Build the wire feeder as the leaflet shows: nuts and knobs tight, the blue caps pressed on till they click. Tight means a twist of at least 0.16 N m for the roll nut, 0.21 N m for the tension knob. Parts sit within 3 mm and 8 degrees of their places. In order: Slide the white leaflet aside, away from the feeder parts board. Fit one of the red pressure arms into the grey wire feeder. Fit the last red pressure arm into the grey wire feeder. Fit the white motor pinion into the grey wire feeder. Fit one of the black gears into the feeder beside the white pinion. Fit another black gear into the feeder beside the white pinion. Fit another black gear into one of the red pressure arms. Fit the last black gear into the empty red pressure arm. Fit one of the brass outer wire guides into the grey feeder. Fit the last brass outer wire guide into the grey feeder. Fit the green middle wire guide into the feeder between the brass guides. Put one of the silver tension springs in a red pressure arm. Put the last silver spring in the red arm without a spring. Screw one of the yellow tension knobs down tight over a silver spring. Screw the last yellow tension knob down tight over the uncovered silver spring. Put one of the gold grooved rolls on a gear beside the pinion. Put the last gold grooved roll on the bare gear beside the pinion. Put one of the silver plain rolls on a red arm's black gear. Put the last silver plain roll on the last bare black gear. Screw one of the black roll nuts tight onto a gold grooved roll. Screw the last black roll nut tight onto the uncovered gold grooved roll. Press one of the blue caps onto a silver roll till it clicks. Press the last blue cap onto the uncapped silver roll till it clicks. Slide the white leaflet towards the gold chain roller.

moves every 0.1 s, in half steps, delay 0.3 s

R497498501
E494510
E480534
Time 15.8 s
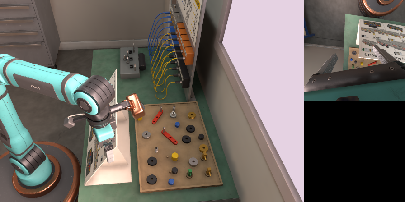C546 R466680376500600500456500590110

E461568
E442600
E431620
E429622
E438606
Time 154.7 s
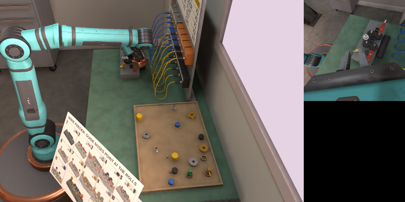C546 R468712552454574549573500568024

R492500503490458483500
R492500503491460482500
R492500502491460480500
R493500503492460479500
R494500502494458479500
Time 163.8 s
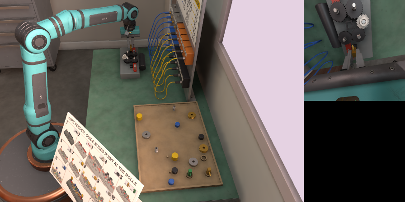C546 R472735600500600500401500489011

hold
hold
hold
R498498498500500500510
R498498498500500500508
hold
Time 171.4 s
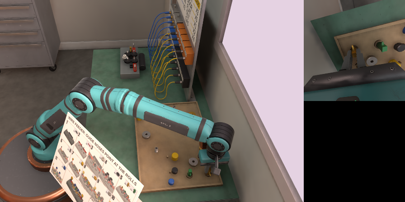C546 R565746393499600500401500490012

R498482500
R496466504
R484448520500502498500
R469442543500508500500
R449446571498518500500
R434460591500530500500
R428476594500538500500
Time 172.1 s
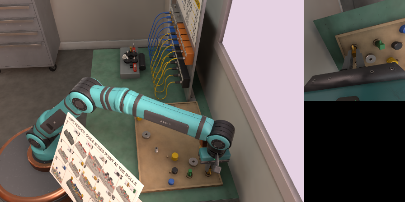C546 R564742394500600501401500490011

R431484587500544500500
R438488577500546500500
R441488574500548500500
R441488573502548500500
R442488574502548499500
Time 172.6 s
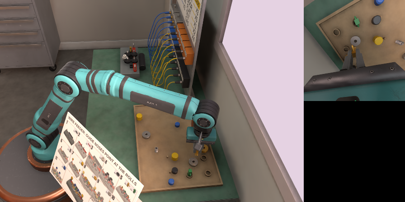C546 R552734412500600500401500512011

R443488572502546499500
R443488574500546500500
R442488574500546500500
R443490574500548500500
R443490574500548500500
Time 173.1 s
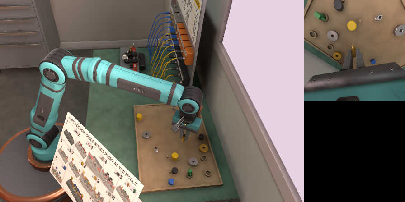C546 R539733428500600500412500547011

R443490572500548500500
R443488576500546500500
R443488575500546500500
R444488575500546500500
R445488574502548501500
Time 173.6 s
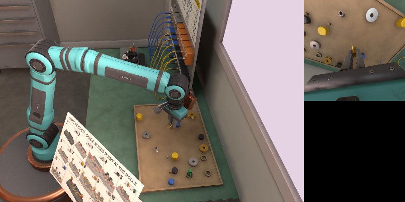C546 R527731444500600500435500576011

R446488575503548499500
R447488575501548498500
R447488577500546500500
R447490577500546500500
R449490579502548500500
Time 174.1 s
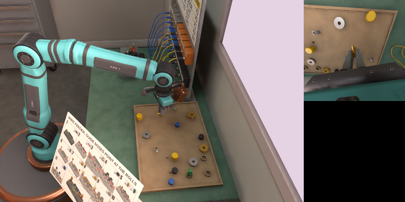C546 R515730460500600500466500594011

R449490578502548500500
R449488579500548500500
R452490579500546500500
R451488581500546500500
R452490579500548500500
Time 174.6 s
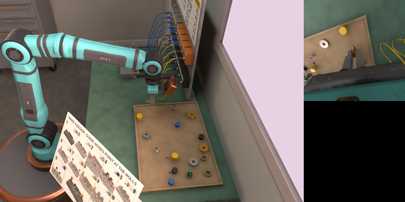C546 R504728477500600500502500600011

R454488581500548500500
R455490582502548499500
R456490583503546501500
R458490581503546501500
R460490582501548502500
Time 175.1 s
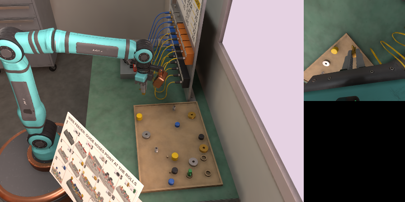C546 R494726495500600499538500593011

R460490583500548500500
R462490584500548500500
R465490585500546500500
R467490586501546501500
R467490586502548501500
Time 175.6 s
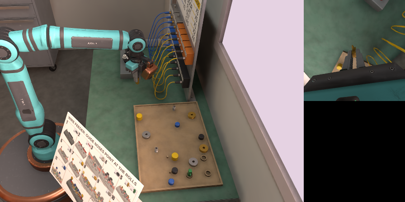C546 R485724513500600500568500573011

R470490586502548501500
R472490588500548500500
R477490593500546500500
R477492601502546501500
R485496608502540501500
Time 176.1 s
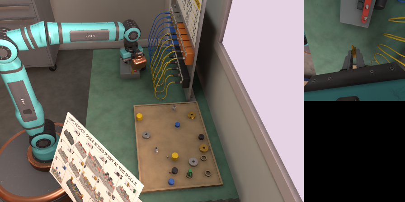C546 R478723532500600500590500544011

R490506611502532500500
R498522593502520500500
R504536565502510500500
R505540533
R503538512
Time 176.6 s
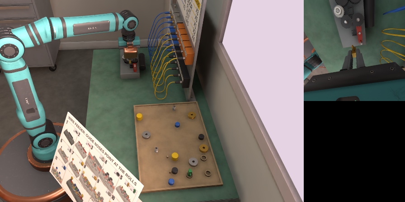C546 R474722554500600500599500512011

R500526500
hold
hold
hold
R500496500
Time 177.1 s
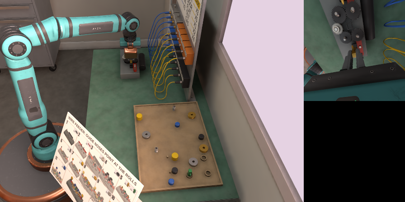C546 R475730563500600500600500508011

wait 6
R498498498
R498498496
hold
hold
hold
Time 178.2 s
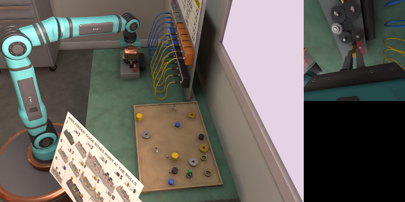C546 R475731563500600500600500508011

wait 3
R500508500500498500500
R500518500500494500500
R500524500
R500522498500496500500
R498518498
R498516498
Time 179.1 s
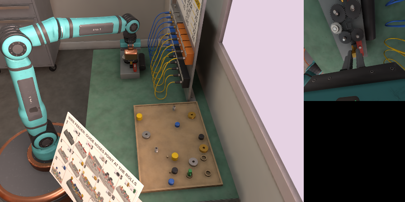C546 R475732563500600500600500509011

R498514500
R500514500500498498500
hold
hold
R500500498
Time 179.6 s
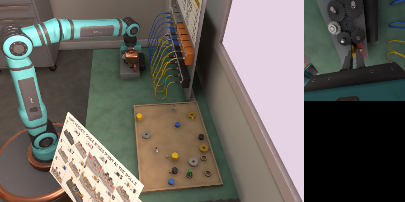C546 R475737563499600500599501511011

hold
hold
R500500498500500500510
R500500498500500500508
hold
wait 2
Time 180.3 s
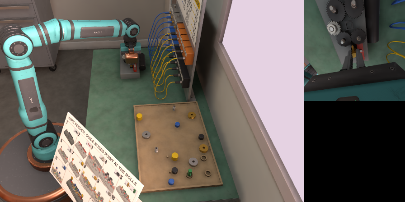C546 R475738563499600500599501512011

hold
R498488498
R496470500
R499454490
R503442474
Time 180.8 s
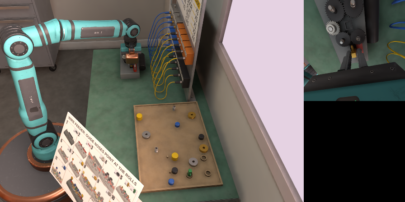C546 R476738563499600500599501512019

R509448445500500500505
R514464413
R521482388
R525494374
R527498370
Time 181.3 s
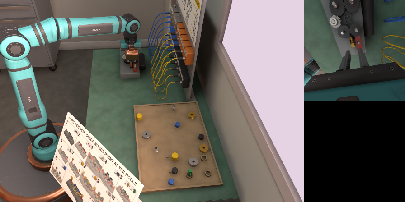C546 R476729557500600500599500512024

R527502370
R531504371498502498500
R531504371
R533502371
R534502373498500500500
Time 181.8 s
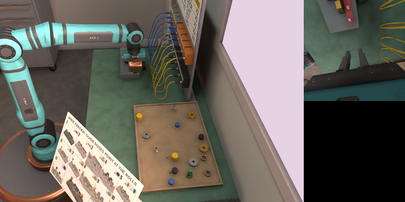C546 R482728530499600501599501512024

R538502373
R540504374
R540504374
R542504374
R544504376
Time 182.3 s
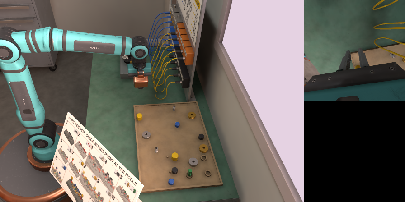C546 R490729502500600501599500511024

R546504376
R548504377
R548504377498502500500
R550502379
R551502381
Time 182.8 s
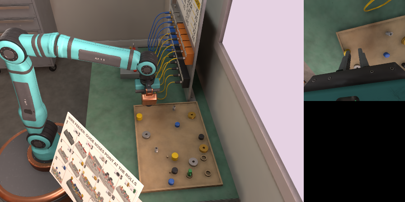C546 R500730475500600501599500511024

R555504381
R556504381
R556504381
R558502383
R560502384
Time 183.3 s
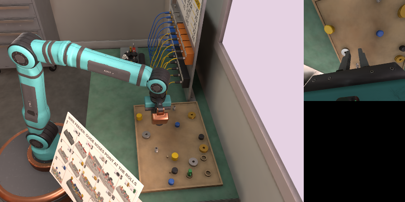C546 R512731448499600501599500510024

R562502386
R562504386
R562502386
R564502388
R566504390
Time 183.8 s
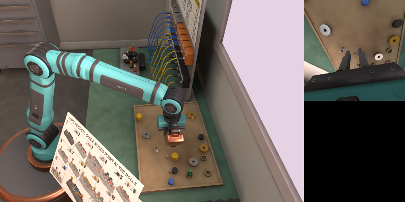C546 R526732422499600501599501510024

R563510400
R555518413
R541524434
R524530458
R512524479
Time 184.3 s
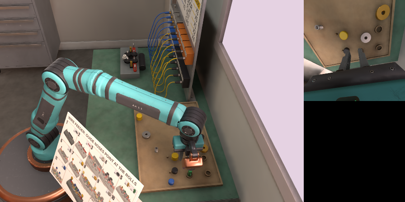C546 R540734398499600501599501510024

R503514492
hold
hold
hold
hold
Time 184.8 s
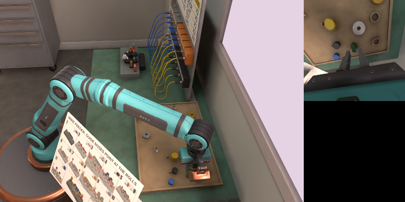C546 R545739390500600500599500510024

hold
R496496504
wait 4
R498506502
R498518502
R498524502
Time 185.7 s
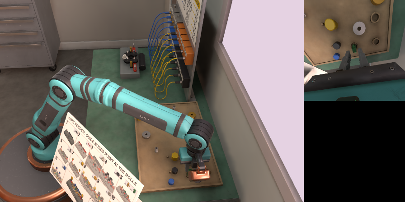C546 R545739391500600500599500510024

R498522502
R498518502
R498514502
R498508500
hold
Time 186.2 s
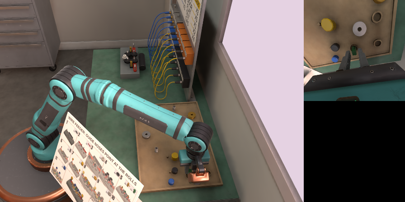C546 R545744391500600500599500510024

hold
R498496502500500500476
hold
hold
hold
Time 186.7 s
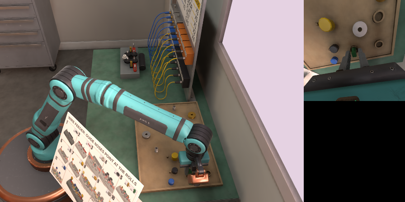C546 R545746391500600500599500510024

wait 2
R498484500
R496468502500500498500
R489448513
R479440530
R462444560
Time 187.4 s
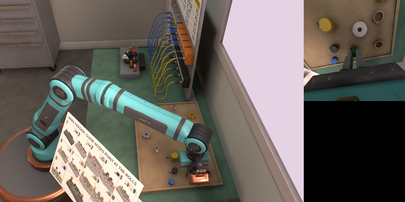C546 R545745391499600500599501510011

R447458589
R437472608
R432480616
R434486616
R434486618
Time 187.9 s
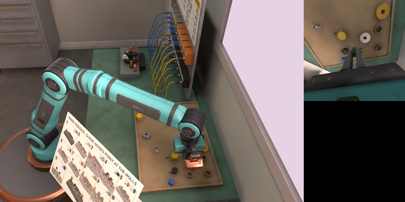C546 R538734402500600500599500510011

R436486620500502500500
R435486620
R438486620
R439486621
R441486621
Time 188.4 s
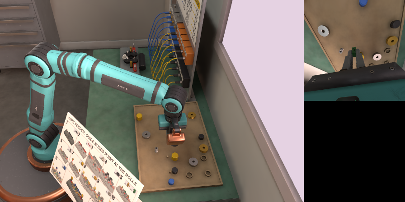C546 R524732428500600500600500510011

R443486621
R444486623
R446484624
R446484624
R448486624
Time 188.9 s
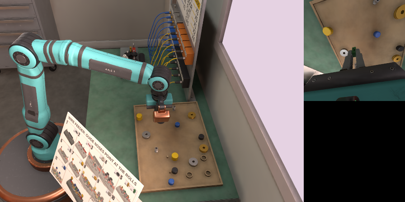C546 R511729455500600499600500509011

R450486626
R452486626
R452486626
R454486626502502500500
R456486629
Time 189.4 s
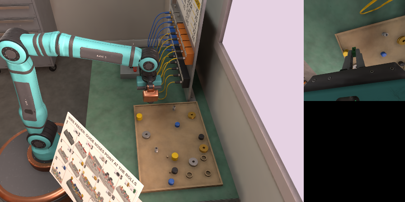C546 R500727482500600499600500509011

R456486629
R457486629
R459486629
R463486629
R465486630
